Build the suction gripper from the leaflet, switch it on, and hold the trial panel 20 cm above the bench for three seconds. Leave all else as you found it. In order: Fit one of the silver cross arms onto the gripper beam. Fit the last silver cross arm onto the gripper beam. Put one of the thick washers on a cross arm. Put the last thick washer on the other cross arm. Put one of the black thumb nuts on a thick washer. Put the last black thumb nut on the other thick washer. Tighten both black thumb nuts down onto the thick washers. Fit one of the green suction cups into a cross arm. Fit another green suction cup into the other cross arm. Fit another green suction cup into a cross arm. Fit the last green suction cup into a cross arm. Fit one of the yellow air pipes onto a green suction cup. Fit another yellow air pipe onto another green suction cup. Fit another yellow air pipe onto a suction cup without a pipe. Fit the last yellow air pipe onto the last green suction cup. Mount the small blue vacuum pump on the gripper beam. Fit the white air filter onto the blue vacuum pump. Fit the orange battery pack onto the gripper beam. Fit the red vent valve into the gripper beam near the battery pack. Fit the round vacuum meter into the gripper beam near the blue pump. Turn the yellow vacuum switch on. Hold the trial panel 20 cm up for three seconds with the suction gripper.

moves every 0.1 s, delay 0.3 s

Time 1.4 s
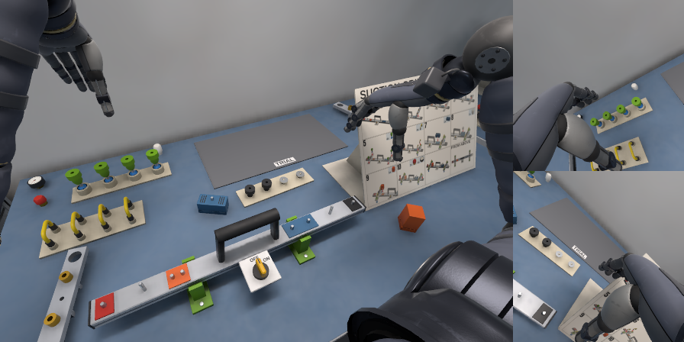C543 R560567350500600500448500585096t515488623i521606624m504606625r487607622l472604602e613580298 L433543352500600500552500415096t515512623i521394624m504394625r487393622l472396602e419551280 E468543

hold
E510504
E535513
E569525
E599536
E615542
E611541
E587532
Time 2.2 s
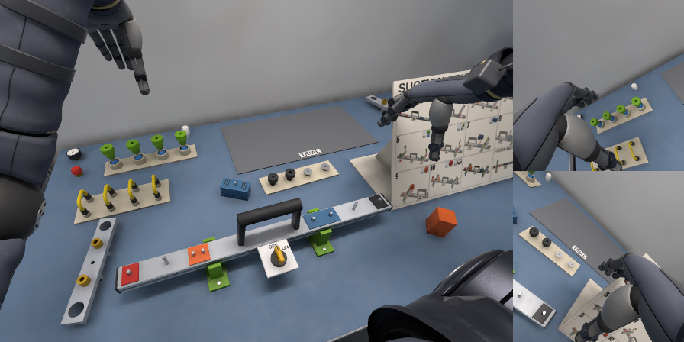C546 R580566339500600500463500593096t515488623i521606624m504606625r487607622l472604602e623578279 L455542363500600500537500407096t515512623i521394624m504394625r487393622l472396602e429550294 E478547

E552519
hold
hold
hold
hold
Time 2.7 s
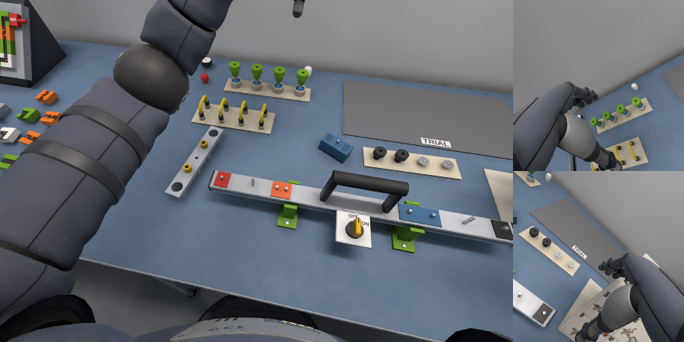C556 R621562294500600500510500599096t515488623i521606624m504606625r487607622l472604602e632575221 L521539372500600500490500400096t515512623i521394624m504394625r487393622l472396602e467547323 E505557

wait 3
Lr500504501
Li501500500m501500500r500524499l501512505
Li502500500m502500500r501557481l504543504
Li502500500r502558455l507562480
Lr503536451l505548456
Lr501510466l502520458
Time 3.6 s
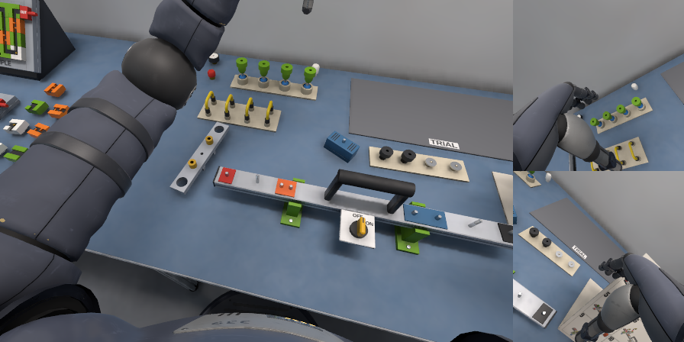C556 R622562292500600500512500599096t515488623i521606624m504606625r487607622l472604602e632575219 L523539372500600500489500401096t515512623i521394624m504394625r487402623l472399604e468547324 E506557

Ll500501477
Lr500500495l500499493
R500499500 L500499500l500499497
R500496500e500496500 L500496500l501500498e500496500
R500491500e500491500 L500491500l501500499e500491500
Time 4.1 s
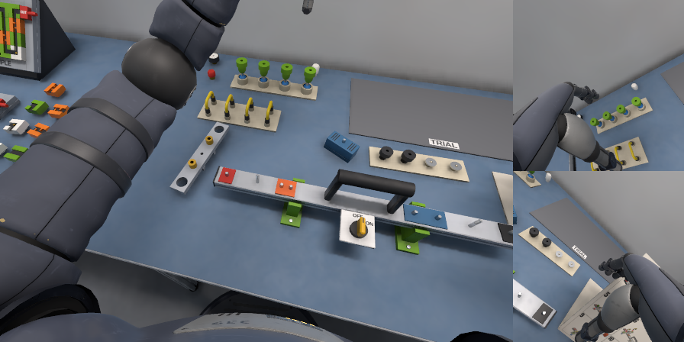C556 R622562292500600500512500599096t515488623i521606624m504606625r487607622l472604602e632575219 L523539372500600500489500401096t515512623i523394624m506394625r490460568l478461563e468547324 E506557

R499486500e500486500 L499486500e500486500
R499481499e500481500 L499481499e500482500
R500476499e501477501 L500476499e501477500
R500475500e502476501 L500475500e501475500
R500477500e501478501 L500478500e500478500
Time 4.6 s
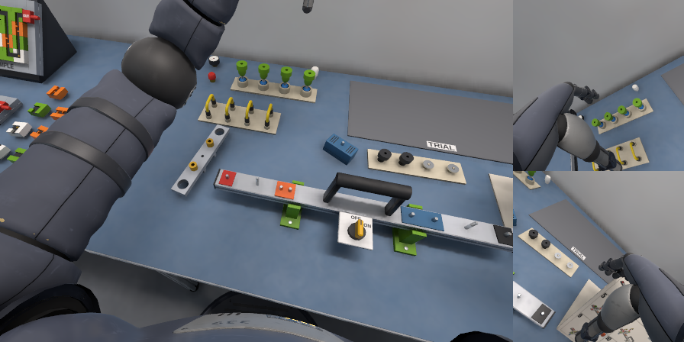C556 R622562292500600500512500599096t515488623i521606624m504606625r487607622l472604602e632575219 L523538372500600500489500401096t515512623i523394624m506394625r490460566l479461560e468546324 E506557

R500479500e500479500 L500479500e500480500
R499480500e500480500 L499479500e500480500
R499481500e500481500 L499480500e500481500
R500480500e500480500 L500480500e500480500
R500480500e500480500 L500480500e500480500
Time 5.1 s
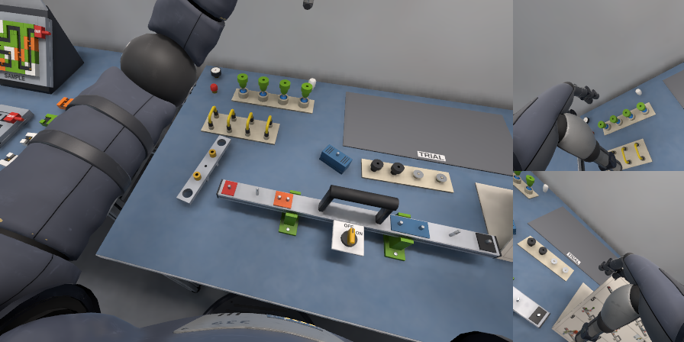C556 R622561292500600500512500599096t515488623i521606624m504606625r487607622l472604602e632573219 L523537372500600500489500401096t515512623i523394624m506394625r490460566l479461560e469545324 E506557

R500481500e500481500 L500481500e500481500
R500481500e500482500 L500482500e500482500
R500481500e499481500 L500482500e500482500
R499479500e500479500 L500479499e500479500
R499480500e500480500 L500479499e500479500
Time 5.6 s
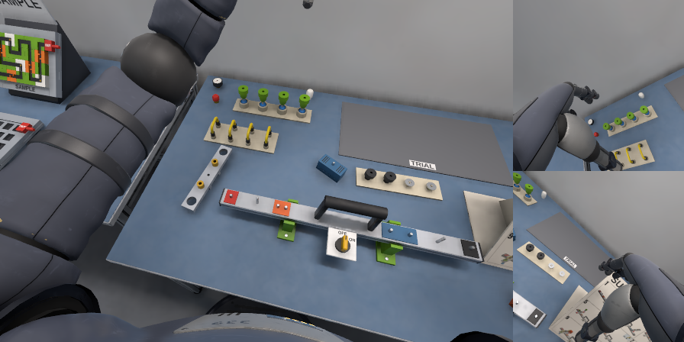C556 R622560292500600500512500599096t515488623i521606624m504606625r487607622l472604602e632573219 L523537372500600500489500401096t515512623i523394624m506394625r490460566l479461560e469545324 E506557

R500480499e500480500 L499479500e500480500
R500480499e500481500 L499481500e500481500
R500481500e500481500 L500481500e500481500
R500481500e500481500 L500481500e500481500
R500481500e500481500 L500480500e500481500
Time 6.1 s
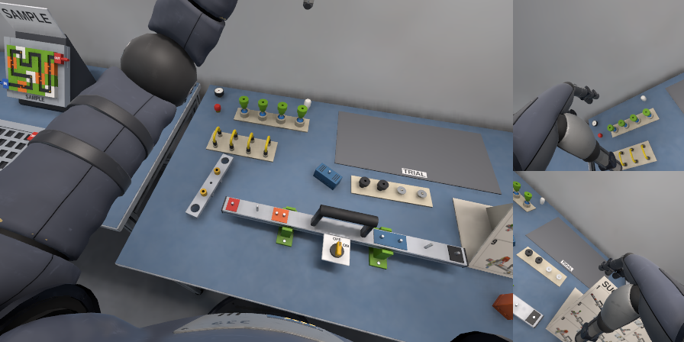C556 R622561292500600500512500599096t515488623i521606624m504606625r487607622l472604602e632573219 L523537372500600500489500401096t515512623i523394624m506394625r490460566l479461560e469545324 E506557

R499481500e500481500 L500482500e500482500
R499483500e499482499 L499483500e499483500
R500486500e497485498 L499486500e498485500
R500491500e498490498 L499491500
Re499496499 L500497500
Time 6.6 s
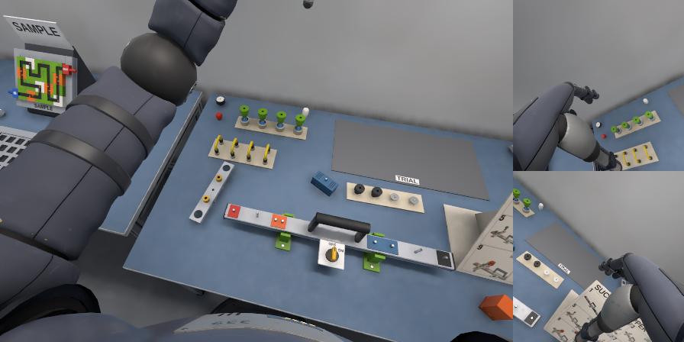C556 R622560292500600500512500599096t515488623i521606624m504606625r487607622l472604602e632573219 L523537372500600500489500401096t515512623i523394624m506394625r490460566l479461560e469545324 E506557

R500499500
hold
hold
hold
B499500498
